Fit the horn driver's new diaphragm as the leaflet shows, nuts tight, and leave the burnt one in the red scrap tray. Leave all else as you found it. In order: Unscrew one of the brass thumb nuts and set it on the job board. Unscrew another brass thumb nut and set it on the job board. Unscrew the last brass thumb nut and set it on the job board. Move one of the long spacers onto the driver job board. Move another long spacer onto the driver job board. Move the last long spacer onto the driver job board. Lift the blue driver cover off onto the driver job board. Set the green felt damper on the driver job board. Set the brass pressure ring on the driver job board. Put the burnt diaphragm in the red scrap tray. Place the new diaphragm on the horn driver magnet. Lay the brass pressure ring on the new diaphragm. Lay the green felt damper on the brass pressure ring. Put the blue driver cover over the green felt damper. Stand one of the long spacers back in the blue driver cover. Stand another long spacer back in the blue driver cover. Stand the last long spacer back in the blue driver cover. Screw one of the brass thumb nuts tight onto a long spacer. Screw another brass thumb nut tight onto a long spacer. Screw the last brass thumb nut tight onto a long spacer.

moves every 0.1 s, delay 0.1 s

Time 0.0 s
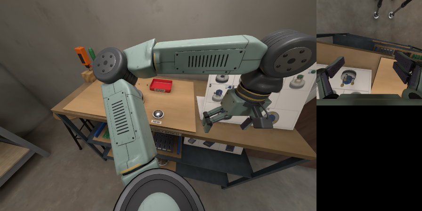C545 R558579302500600500400500501120e472536321

hold
B501502500
B502509500
B504517500
B507525500
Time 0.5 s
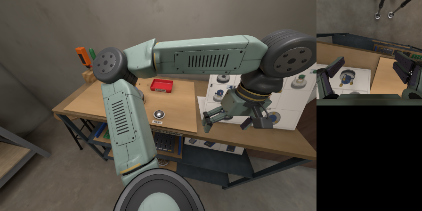C545 R558579302500600500400500501120e472536320

B509531500
B510535500
B510536501
B510536501
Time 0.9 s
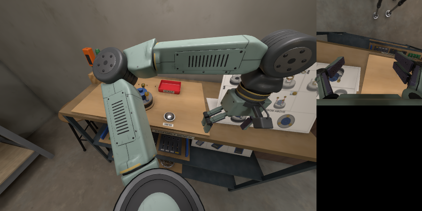C545 R558579302500600500400500501120e474536320

B509535500
B508531500
B507525500
B505516500
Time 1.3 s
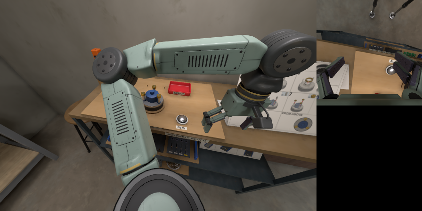C545 R558579302500600500400500501120e472536321

B502508500
hold
hold
hold
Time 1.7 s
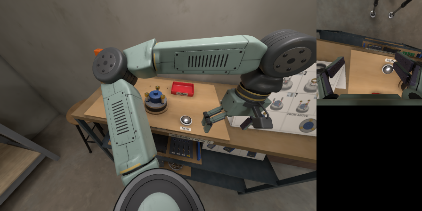C545 R558579302500600500400500501120e472536321

hold
hold
R497493503
R493487507500501500486
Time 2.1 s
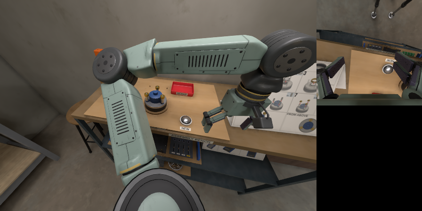C545 R558578302500600500400500501120e471536320

R483486516500503500500
R475489524500505500474
R469492529500507500500
R468495530500508500474e474518495
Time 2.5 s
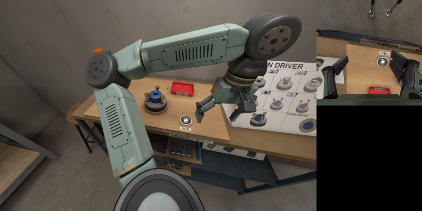C545 R548573312501600500400501508097e463542319

R467496531500509501500e470506486
R466497531500509501479e470499480
R466498531501508501500e472497478
R466498533501508500478e476499480
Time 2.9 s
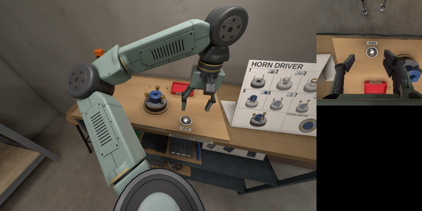C545 R535572323500600499402501520073e453544315

R467499532500509500500e479498481
R466500532500509501481e482499483
R466500532501509501500e484496482
R467500531501508500482e487496484
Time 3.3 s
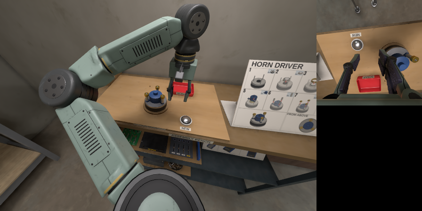C545 R518571339500600499406501535044e442543304

R471501527501506500500e491502491
R475502524501504501496e493506496
R484504516501502501500
R492505508
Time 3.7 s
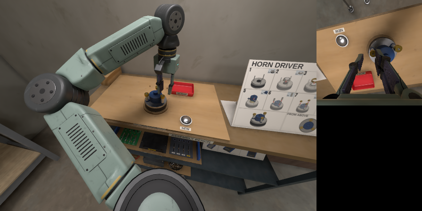C545 R508572349500600500409500541032e439544302

R497504502
hold
R500500500500500500500
hold
hold
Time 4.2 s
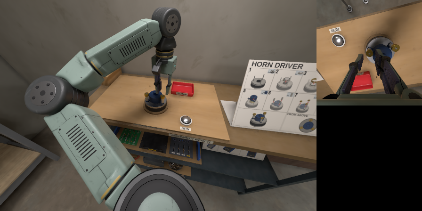C545 R506573350500600500409500541032e438546302

R500510500500509500500
R499519500500517500500e495509499
R499519500500512500500e495502495
R500512500501504500479e496497494
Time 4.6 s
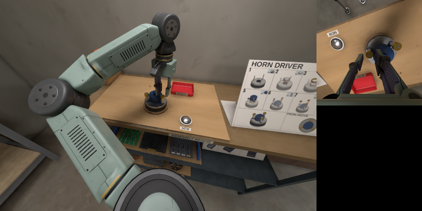C545 R506578350500600500416500554032e436548301

R500505500e498497496
R500502500500500500500
hold
hold
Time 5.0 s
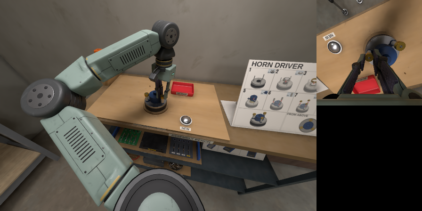C545 R506581350500600500417500555021e436547300

hold
hold
hold
hold
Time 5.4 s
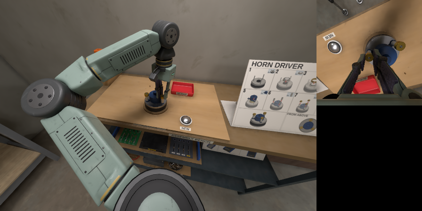C545 R506581350500600500417500555021e436547300

hold
R499500500500487500500
R499500500500473500500
R499500500500461500500
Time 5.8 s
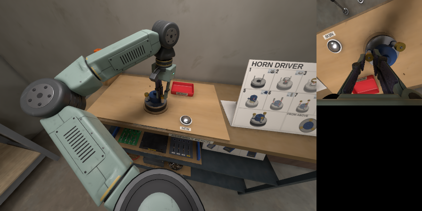C545 R506581350500600500410500544020e436545299

R500500500500451500500e502477487
R500500500500446500500e502483490
R500499500500445500500e502490494
R500499500500447500500e500499499
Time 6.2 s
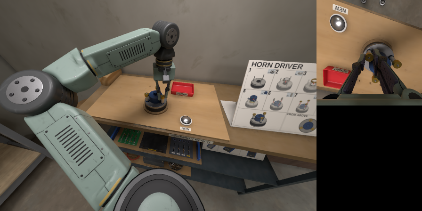C545 R506581350500600500404500473020e437539295

R500499499500446500500e500498499
R500499499500447500500e500499499
R500499500500446500500e499504502
R500499500500446500500e500501501
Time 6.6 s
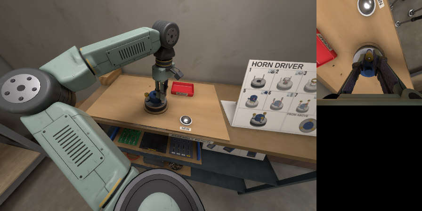C545 R506581350500600500455500411020e437539295

R500499500500447500500e500499500
R500499500500446500500e500500500
R500499500500447500500e500498498
R500499500500446500500e500500500
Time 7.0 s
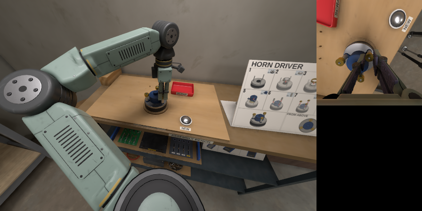C545 R506581349500600500534500406020e437538295

R500499500500447500500e500499499
R500499500500445500500e500499499
R500499500500446500500e500500500
R500499501500447500500e499501500
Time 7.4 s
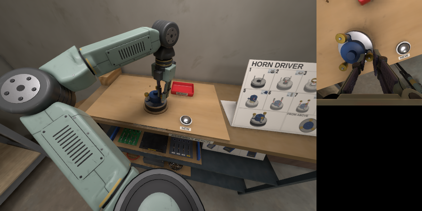C545 R506580349500600500587500451020e437538295

R499499501500446500500e500501501
R499499501500446500500e499502501
R499499501501446500500e500498498
R499499501501447501500e500499499
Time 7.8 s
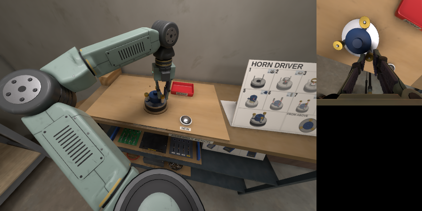C545 R506581349501600499592500540020e436539295

R499499501500446501500e501498499
R498499501500446500500e500498499
R498499501500448500500e500499500
R498499501500457501500e500501501
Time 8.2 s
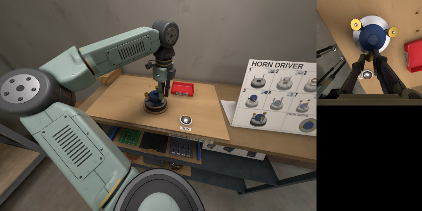C545 R506581349501600500543500590020e437538295

R498499500500468501515
R498499500500482501507
hold
R500500500500499500500
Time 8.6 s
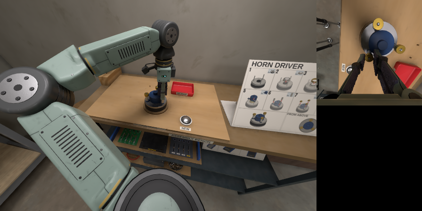C545 R506580350500600500495500600025e437537294

R500501500500502500500
R500500500500513500500
R500500500500526500500
R500500500500539500500
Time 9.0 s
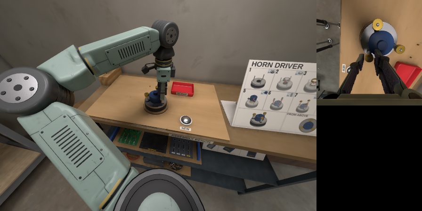C545 R506580350500600500509500600028e436539295

R500500500500548500500e498524515
R500500500500552500500e499522513
R500501500500553500500e500508505
R500500500500555501500e501498500
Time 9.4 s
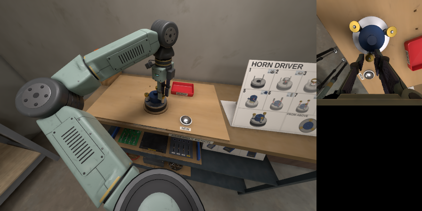C545 R506580350501600500572500569028e436547299

R500500500500554501500e501500501
R500500500500553500500e500502501
R500500500500554500500e500503502
R500500500500553500500e500498499
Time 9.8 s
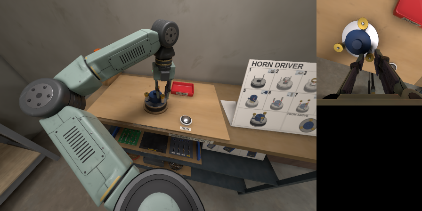C545 R506580350500600500600500504028e436547300

R500500500500553500500e500499500
R500500500500553500500e500500500
R500500500500553500500e500498498
R500500500500555500500e500500500
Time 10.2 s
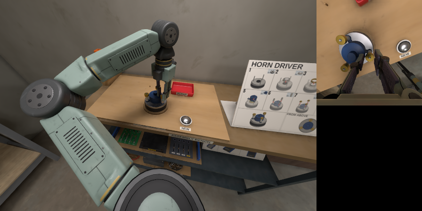C545 R506580350500600500572500431028e436547300

R500500500500553500500e500498499
R500501500500554500500e500503502
R500500500500554500500e500502501
R500500500500553500500e500500500
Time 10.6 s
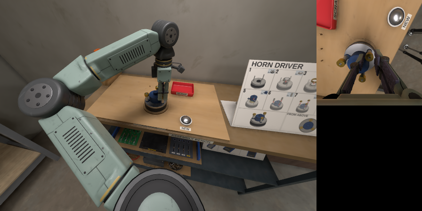C545 R506580350500600500487500401028e436547300

R500500500500553500500e500500500
R500500500500554500500e501497499
R500500500500553500500e501499500
R500500500500554500500e500498499
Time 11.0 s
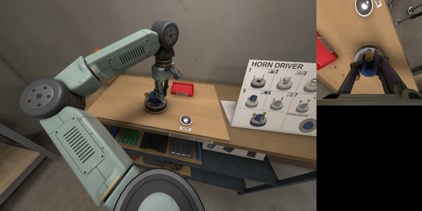C545 R506580350500600500419500441028e436547300

R500500500500554500500e500503502
R500500500500553500500e500501501
R500500500500552500500e501504503
R500500500500543500500
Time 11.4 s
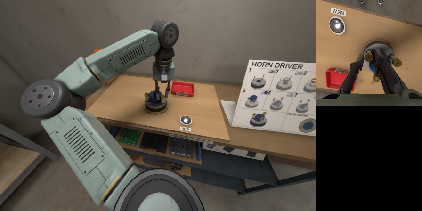C545 R506581350500600500401500517028e436548300

R500500500500534500500e501506504
R500500500500517501500
R500499499500505501500
hold
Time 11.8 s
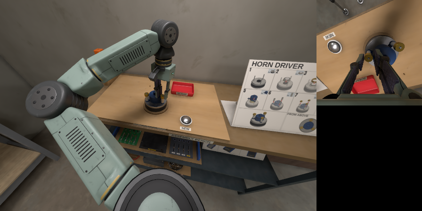C545 R506580350500600500416500555028e436549301

R500500500500500500484
hold
hold
hold
